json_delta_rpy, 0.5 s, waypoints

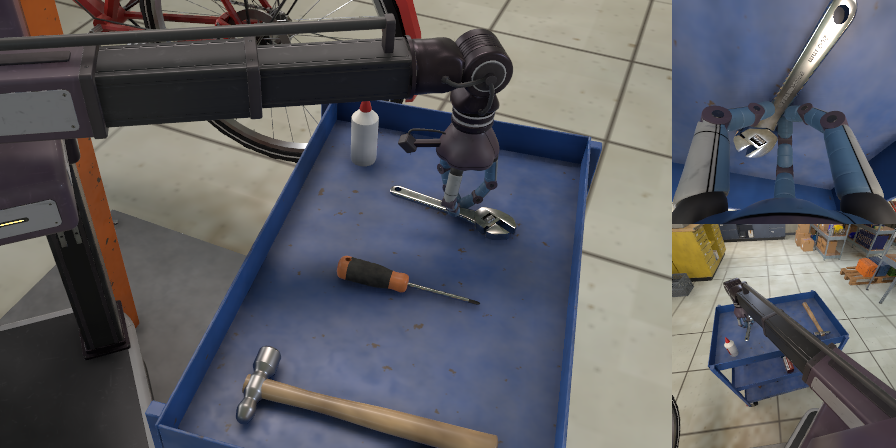R 249 774 820, 1 0 -100, -66 75 -1, 10, tips 0 -21 143, 7 6 143, -7 6 143. Camera 1003 281 1591, -68 26 -68, 35 94 1

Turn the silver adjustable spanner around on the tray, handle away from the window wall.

{"arm": {"position": {"x": -2.5, "y": -4.3, "z": -0.5}, "rotation": {"roll": 0.4, "pitch": 0.4, "yaw": 0.1}, "grip": 0.38, "thumb": {"thumb_x": 0.0, "thumb_y": -14.6, "thumb_z": 4.0}, "index": {"index_x": 22.7, "index_y": 11.7, "index_z": 2.9}, "middle": {"middle_x": -23.6, "middle_y": 11.9, "middle_z": 3.1}}}
